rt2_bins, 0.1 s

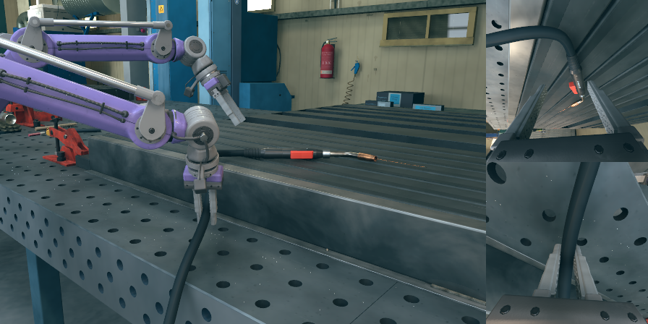R 628 66 71, 3 34 -94, -99 12 1, 19. L 711 386 260, 57 -13 -81, 23 97 0, 71. Camera 667 -859 420, 4 97 -23, 100 -4 1

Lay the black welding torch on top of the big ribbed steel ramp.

0 128 128 128 128 128 128 127 128 128 128 128 128 128 28
